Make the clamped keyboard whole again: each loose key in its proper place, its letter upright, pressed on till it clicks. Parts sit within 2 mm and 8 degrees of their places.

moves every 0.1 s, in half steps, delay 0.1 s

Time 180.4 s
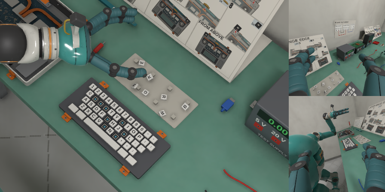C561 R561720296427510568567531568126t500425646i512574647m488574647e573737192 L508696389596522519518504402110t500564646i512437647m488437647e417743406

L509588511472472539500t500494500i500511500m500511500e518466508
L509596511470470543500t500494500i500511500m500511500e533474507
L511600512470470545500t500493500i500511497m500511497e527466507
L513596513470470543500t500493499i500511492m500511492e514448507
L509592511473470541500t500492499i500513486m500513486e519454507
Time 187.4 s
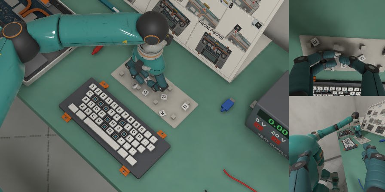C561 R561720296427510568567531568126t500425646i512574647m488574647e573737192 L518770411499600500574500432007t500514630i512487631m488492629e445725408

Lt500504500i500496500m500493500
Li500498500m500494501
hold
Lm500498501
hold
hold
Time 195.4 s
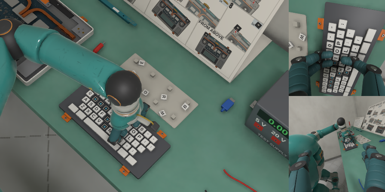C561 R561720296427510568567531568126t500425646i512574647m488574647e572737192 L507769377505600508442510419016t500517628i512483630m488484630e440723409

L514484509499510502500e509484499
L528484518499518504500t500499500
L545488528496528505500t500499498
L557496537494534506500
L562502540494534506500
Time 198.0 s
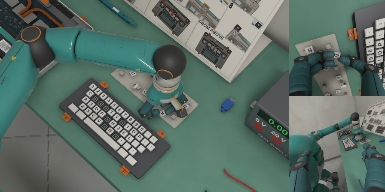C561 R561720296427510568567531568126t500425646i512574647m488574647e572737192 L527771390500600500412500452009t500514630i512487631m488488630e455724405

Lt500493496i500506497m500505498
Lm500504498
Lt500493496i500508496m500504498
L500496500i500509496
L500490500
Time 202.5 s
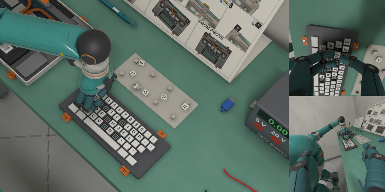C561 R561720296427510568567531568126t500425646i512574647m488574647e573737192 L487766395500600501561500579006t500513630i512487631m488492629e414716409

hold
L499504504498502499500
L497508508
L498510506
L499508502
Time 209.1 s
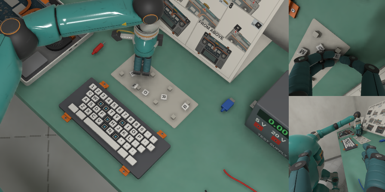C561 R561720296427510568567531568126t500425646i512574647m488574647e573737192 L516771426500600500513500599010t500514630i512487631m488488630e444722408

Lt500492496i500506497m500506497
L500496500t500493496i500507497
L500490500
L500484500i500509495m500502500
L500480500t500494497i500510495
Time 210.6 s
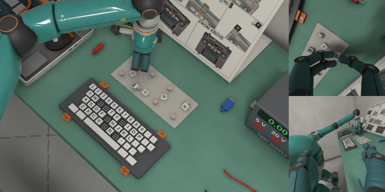C561 R561720296427510568567531568126t500425646i512574647m488574647e573737192 L515766424500600500523500597006t500513630i512487631m488492629e443719408

L473494467500558500500i500506497
L468496464500564500500
L464496458499570502500
L457498452499576502500
L454500448500580500500
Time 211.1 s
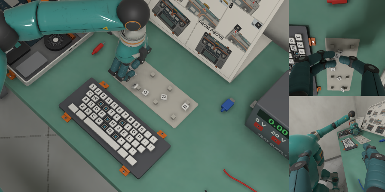C561 R561720296427510568567531568126t500425646i512574647m488574647e573737192 L506764414500600500574500568007t500514630i512487631m488492629e434718409

L455500446500584500500
L457498447499582502500
L458502450497578501500
L461502455497574501500
L467504461499566502500
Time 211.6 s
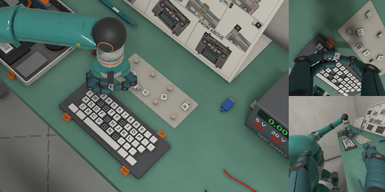C561 R561720296427510568567531568126t500425646i512574647m488574647e572737192 L494765400500600500600500498007t500514630i512488631m488492629e422717409

L473506467500560500500
L477508473498554499500e480496497
L482508479498546499500e484492497
L489506488500528500500e494498498
L498502495
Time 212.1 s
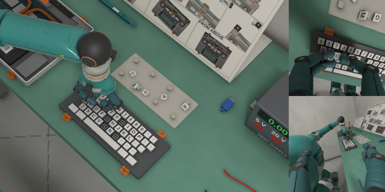C561 R561720296427510568567531568126t500425646i512574647m488574647e573737192 L488766392500600500587500450007t500514630i512488631m488492629e416716409

hold
hold
L501504503499500502500
L503508503
L503510503
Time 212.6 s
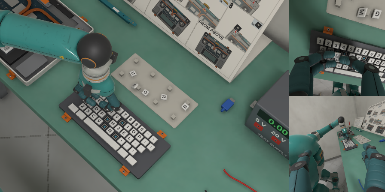C561 R561720296427510568567531568126t500425646i512574647m488574647e573737192 L488767392499600499586500448007t500514630i512488631m488492629e416717409

L502508501
L502506501
Li500504498
L500502500t500499499i500502499
Lt500501500i500499500m500499500
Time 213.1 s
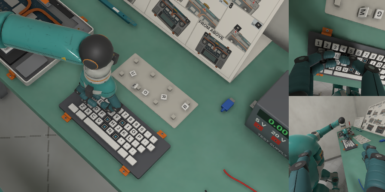C561 R561720296427510568567531568126t500425646i512574647m488574647e573737192 L488768393499600499586501448007t500514630i512487631m488492629e416718409

Lt500502500i500498500m500498500
Lt500504500i500496500m500496500
Lt500504500i500495500m500495500
Lt500503500
hold
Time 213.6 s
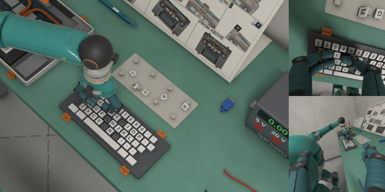C561 R561720296427510568567531568126t500425646i512574647m488574647e573737192 L488769393499600499586501448015t500518630i512484631m488488629e416718409

hold
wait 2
L497494503502500505500
L493490508506500508500
L488492515507500511500i500501500m500498501
L483496518506500513500
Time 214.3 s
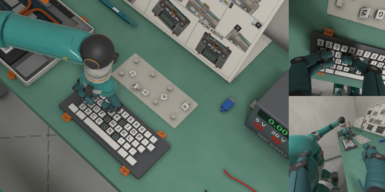C561 R561720296427510568567531568126t500425646i512574647m488574647e573737192 L487767393496600501586504449017t500519630i512482631m488486629e417717409

L487500513506500508500t500499500m500498501
L496504505
L500508500t500499499
L501510498m500499500
L500510500
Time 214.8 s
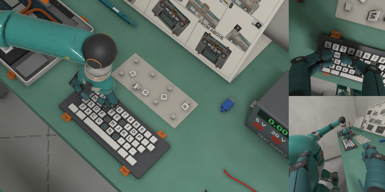C561 R561720296427510568567531568126t500425646i512574647m488574647e573737192 L485768396490599505585511449017t500518630i512483631m488484630e418717409

L500510500
Lt500501501
hold
L497506501499500502500t500502503
hold
L497504501
L497496501t500502503
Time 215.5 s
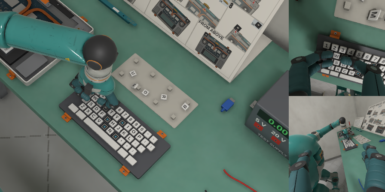C561 R561720296427510568567531568126t500425646i512574647m488574647e573737192 L485769396491599505585511449016t500517628i512483631m488483630e418717409

L500488500500500500500t500503503
L518484498504504495500t500502502
L535482497508508488500t500500499
L550484496512512485500t500499499
L561486496512514483500
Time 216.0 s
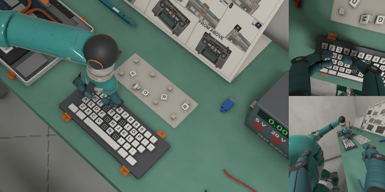C561 R561720296427510568567531568126t500425646i512574647m488574647e573737192 L489766396495600508584509447018t500519631i512483631m488483630e420717409

L576492494515516482500
L587496492517516481500
L596500491520518479500
L600502492520518477500e563508494
L599504494520518479500
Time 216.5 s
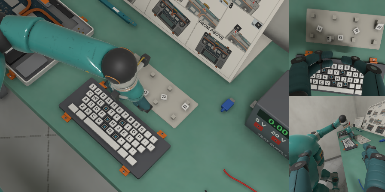C561 R561720296427510568567531568126t500425646i512574647m488574647e573737192 L511764394514597522576504435018t500518630i512483631m488483630e434719409

L593504494522516480500
L582504494519514481500
L568506494518514485500
L554504495517512487500
L544504496515510488500
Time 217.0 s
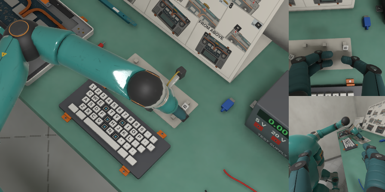C561 R561720296427510568567531568126t500425646i512574647m488574647e573737192 L535765393533588535567505425018t500518630i512483631m488483630e449722407

L526502498
L509502499503502497500
hold
L497500501
hold
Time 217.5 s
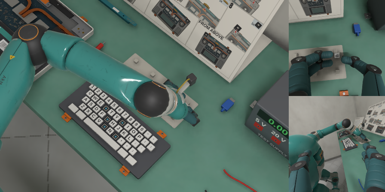C561 R561720296427510568567531568126t500425646i512574647m488574647e573737192 L541765393540583539563506423018t500518630i512483631m488483630e453723405

hold
L505510504498498499500
L510518508
L509518510
L508514507
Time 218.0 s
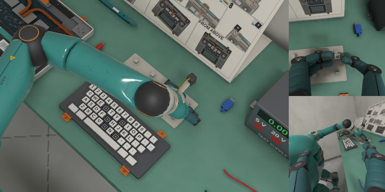C561 R561720296427510568567531568126t500425646i512574647m488574647e573737192 L542767393540583539564506423018t500518630i512483631m488483630e453724405

L505512504
L503508503
hold
hold
Lt500496499i500505499m500504500
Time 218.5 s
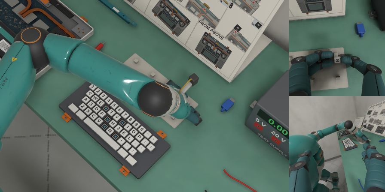C561 R561720296427510568567531568126t500425646i512574647m488574647e573737192 L543770395540583539564506423018t500518630i512483631m488483630e453726405

Lt500495499m500505500
Lt500495500i500505500m500505500
Lt500496500i500504500m500504500
Lt500501500i500501500m500501500
Lt500498498i500501499m500503498
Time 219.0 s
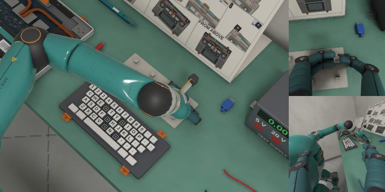C561 R561720296427510568567531568126t500425646i512574647m488574647e573737192 L543769395540583539564506423008t500514630i512489630m488487631e453726405

Lt500495496i500503498m500505497
Lt500494495i500504497m500506496
Lt500493496i500505498m500508497
L500496500m500509496
L499490497
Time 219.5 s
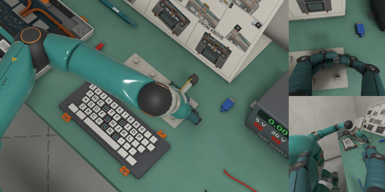C561 R561720296427510568567531568126t500425646i512574647m488574647e573737192 L543769395540583539564506423006t500513629i512494628m488487631e453726405

L497484497m500510495
L495482496t500494497
L495482496t500495498i500499501m500509496
L497486497t500496498
L498492499m500508496
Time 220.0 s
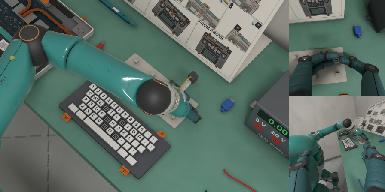C561 R561720296427510568567531568126t500425646i512574647m488574647e573737192 L542765394540583539564505423005t500512629i512495628m488486632e453724405

Lt500497499i500499501
Li500498501m500507496
Lt500498499
L498500499499502502500m500506497
L485498495502516511500
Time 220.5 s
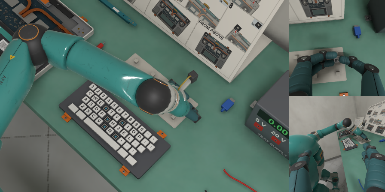C561 R561720296427510568567531568126t500425646i512574647m488574647e573737192 L542765394540583539564506423006t500513630i512493629m488487631e453723405

L468496489505530523500
L455498484505542529500
L445498481503548533500
L433498479502554537500
L424498476502562539500
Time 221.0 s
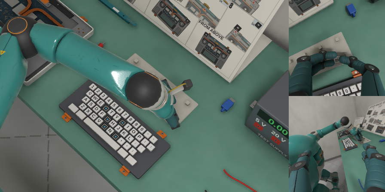C561 R561720296427510568567531568126t500425646i512574647m488574647e573737192 L531764390531590530531520407006t500514630i512492629m488488631e448719407

L416498473498568537500
L412500472496570537500
L414502473493572533500
L421502473491570531500e454484503
L430504476491564526500
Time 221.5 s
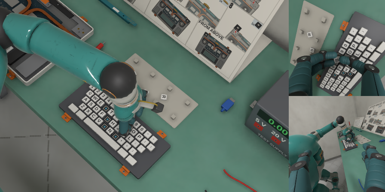C561 R561720296427510568567531568126t500425646i512574647m488574647e573737192 L508764382514598512462517409006t500514630i512492629m488488631e435714409

L441506480488556521500
L452510486488550517500
L462508489489544513500
L479506493493526508500
L494502498
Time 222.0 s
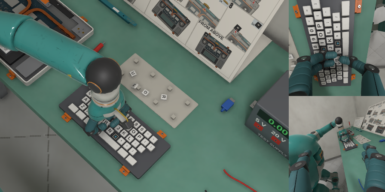C561 R561720296427510568567531568126t500425646i512574647m488574647e573737192 L494766377500600500423500436006t500514630i512492629m488488631e426713409

hold
L500500500
hold
L498506499502500501500
L498510499
L501510498
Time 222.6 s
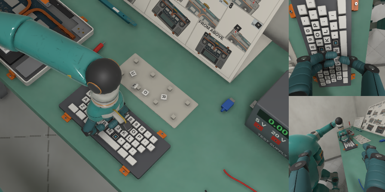C561 R561720296427510568567531568126t500425646i512574647m488574647e573737192 L493767377499600500422499437006t500514630i512492629m488488631e426714409

L501508498
L500506500
L500504500m500504498
Lt500499499m500502499
Lt500501500i500499500m500499500
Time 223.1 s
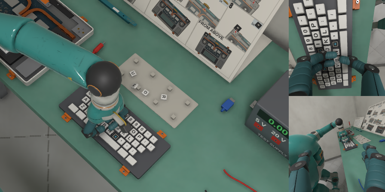C561 R561720296427510568567531568126t500425646i512574647m488574647e573737192 L493768377499600500422499437006t500514630i512492629m488487631e426715409

Lt500503500i500498500m500498500
Lt500504500i500496500m500496500
Lt500505500i500495500m500495500
Lm500497500
Lt500503500
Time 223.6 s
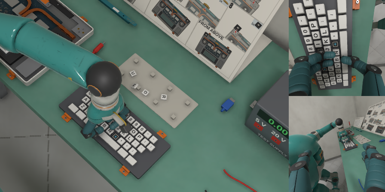C561 R561720296427510568567531568126t500425646i512574647m488574647e573737192 L493768377499600500422499437015t500518630i512488629m488483631e426715409

hold
Lt500500501i500498500
Lt500499500i500498501
Lt500498500i500498501
hold
L499500502
L501496504503500497500i500499500m500500499
L504490508506500494500
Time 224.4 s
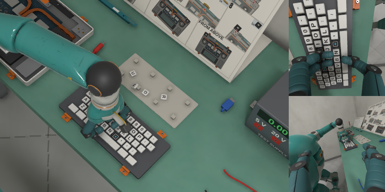C561 R561720296427510568567531568126t500425646i512574647m488574647e573737192 L493768377499600500422500437017t500518630i512485630m488483631e426715409

L509490516508500490500
L514496522508500488500
L509502516507500492500
L502506505
L500508500m500501500
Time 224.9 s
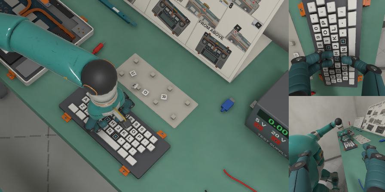C561 R561720296427510568567531568126t500425646i512574647m488574647e573737192 L496767381507600507423510437017t500518630i512484630m488483631e424714409

L498510499
L500510500
L500510500
hold
hold
hold
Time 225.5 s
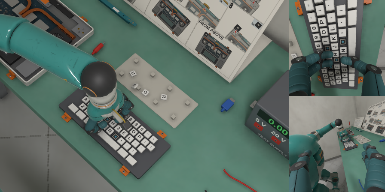C561 R561720296427510568567531568126t500425646i512574647m488574647e573737192 L495769381507600507423510437016t500517628i512484630m488484630e424715409

L502496501
L503486503t500502503
L509478518497490501500t500501502
L515476537495480502500t500499500
L529482558495472502500t500499499e515490499
L538490574494466504500e523492500
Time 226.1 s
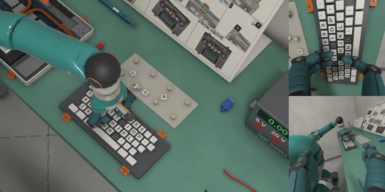C561 R561720296427510568567531568126t500425646i512574647m488574647e573737192 L497765385506600505427508432017t500518631i512484630m488484630e425713409

L539496583494464504500
L537502583494466504500
L532506568496470505500
L525504551499474504500
L514502528499486502500
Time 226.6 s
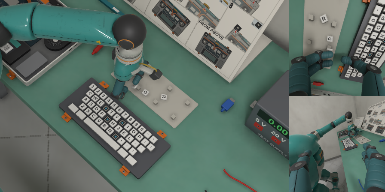C561 R561720296427510568567531568126t500425646i512574647m488574647e573737192 L507764405500600500452500412016t500517630i512484630m488484630e433714409

L504500508500496500500
Li500500501
L500500500
L500502500
L502514501
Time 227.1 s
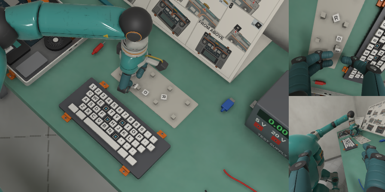C561 R561720296427510568567531568126t500425646i512574647m488574647e572737192 L508764408499600500458500409016t500517630i512484631m488484630e435714409

L501524503
L502526501
L500520500
L500512500
L500508500501498498500
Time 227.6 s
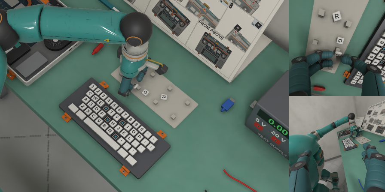C561 R561720296427510568567531568126t500425646i512574647m488574647e572737192 L509769409499600500457500410016t500517630i512484631m488484630e435716409

hold
L500502500500500500500
hold
Lt500495500i500505500m500505500
hold
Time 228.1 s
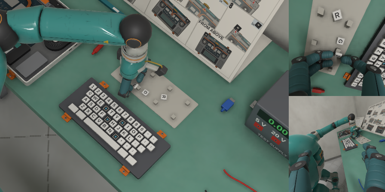C561 R561720296427510568567531568126t500425646i512574647m488574647e572737192 L509770409500600500458500409016t500517630i512484631m488484630e434717409

Li500505500m500505500
Lt500500499i500501499m500501500
Lt500497497i500504497m500502498
Lt500494495i500506496m500503497
L500498500m500504498
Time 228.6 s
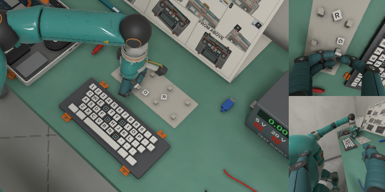C561 R561720296427510568567531568126t500425646i512574647m488574647e572737192 L509770409500600500458500409008t500514629i512487631m488489629e434717409

L500492500t500493497i500508497m500504499
L500486500i500509496
L500482500
L500482500t500494497i500511495m500501500
L500482500i500510495
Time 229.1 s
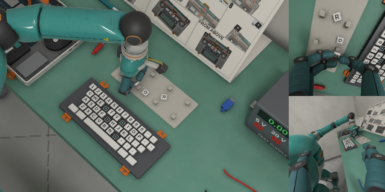C561 R561720296427510568567531568126t500425646i512574647m488574647e573737192 L509767409500600500458500409005t500512629i512486632m488494628e434716409

L500486500t500495497
Lt500496498i500509496m500499501
Li500508496
Lt500497499m500498501
hold
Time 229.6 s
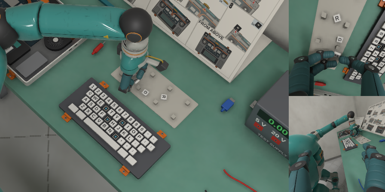C561 R561720296427510568567531568126t500425646i512574647m488574647e573737192 L509765409500600500458500409005t500513629i512486632m488493629e435715409

L496502501
L489504502t500497498i500506496
L482504502i500506497m500499501
L480504502
L484510503
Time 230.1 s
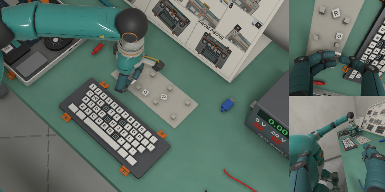C561 R561720296427510568567531568126t500425646i512574647m488574647e573737192 L506766409500600500458500409007t500513630i512487631m488492629e432715409

L493518502
L498522499
L500516500
L502510501
L502506501
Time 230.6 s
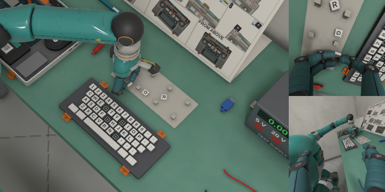C561 R561720296427510568567531568126t500425646i512574647m488574647e573737192 L505770409500600500458500409007t500513630i512487631m488492630e430716409

L500504500t500498499i500503499
Lt500500501i500501500
Lt500502500i500498500m500498500
Lt500503500i500497500m500497500
Lt500505499i500495499m500493500
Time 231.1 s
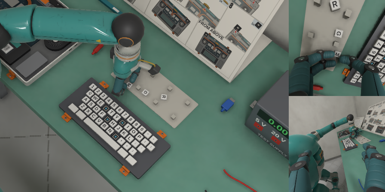C561 R561720296427510568567531568126t500425646i512574647m488574647e573737192 L505770409500600500458500409009t500514631i512486632m488491630e430717409

Lt500503499i500497499
Lm500495501
hold
hold
Li500501500
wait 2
L500492500t500499500i500501500m500501500
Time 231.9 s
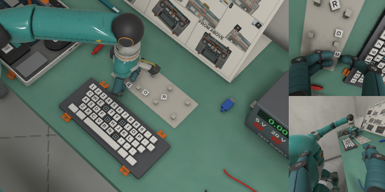C561 R561720296427510568567531568126t500425646i512574647m488574647e573737192 L505770409500600500458500409017t500518629i512484631m488484631e430717409

L500484500500502500500
L502488501498510499500t500499500
L502496501498520499500
L502500501500524500500
L502500501500522500500
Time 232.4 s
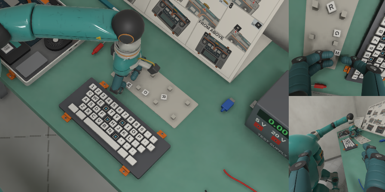C561 R561720296427510568567531568126t500425646i512574647m488574647e573737192 L505768409500600499449499414015t500517629i512484631m488485631e430716409

L502508501499514502500
L500516500
L500516500
L500510500
hold
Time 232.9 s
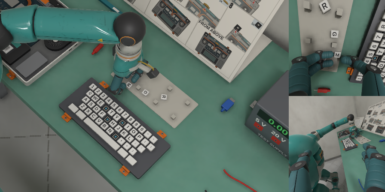C561 R561720296427510568567531568126t500425646i512574647m488574647e573737192 L505771409499600499442499419015t500517629i512484631m488485631e431717409

hold
Lt500496500i500504500m500504500
Lt500495500i500505500m500505500
Li500505500
Lt500501500i500501500m500501500
Lt500498498i500503498m500501499
